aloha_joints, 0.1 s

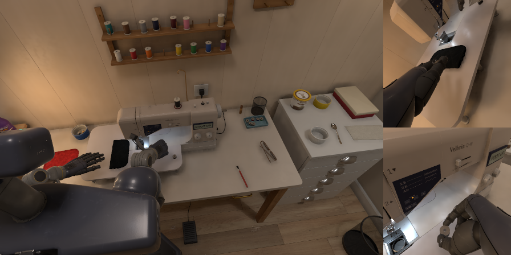R joints 68 -17 -68 128 -27 -72 60, 443 -202 884, 48 32 -82, 53 -85 -2, 7, tips 15 31 124, 15 62 125, 6 44 68, -10 42 60, -21 40 54. L joints 34 -11 -25 128 30 -87 -49, 364 124 842, 15 -7 -99, -70 70 -15, 29, tips 56 -104 74, 27 -144 97, 4 -153 101, -18 -145 98, -40 -123 85. Torso joints 543. Base. Camera -173 -343 1749, 64 -5 -77, -12 -99 -4
[0.596, -0.195, -0.444, 2.233, 0.520, -1.511, -0.861, 0.31, 0.056, -0.104, 0.074, 0.027, -0.144, 0.097, 0.004, -0.153, 0.101, -0.018, -0.145, 0.098, -0.040, -0.123, 0.085, 1.180, -0.296, -1.194, 2.235, -0.465, -1.265, 1.043, 0.08, 0.015, 0.031, 0.124, 0.015, 0.062, 0.125, 0.006, 0.044, 0.068, -0.010, 0.042, 0.060, -0.021, 0.040, 0.054, 0.543, 0.000, 0.000, 0.000]

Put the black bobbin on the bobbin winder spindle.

[0.595, -0.195, -0.444, 2.233, 0.519, -1.511, -0.860, 0.30, 0.056, -0.104, 0.074, 0.027, -0.143, 0.098, 0.004, -0.153, 0.101, -0.018, -0.145, 0.098, -0.040, -0.122, 0.085, 1.265, -0.164, -1.277, 2.281, -0.353, -1.390, 1.039, 0.00, 0.015, 0.034, 0.123, 0.016, 0.058, 0.124, 0.006, 0.044, 0.067, -0.010, 0.042, 0.059, -0.021, 0.040, 0.054, 0.543, 0.000, 0.000, -0.001]
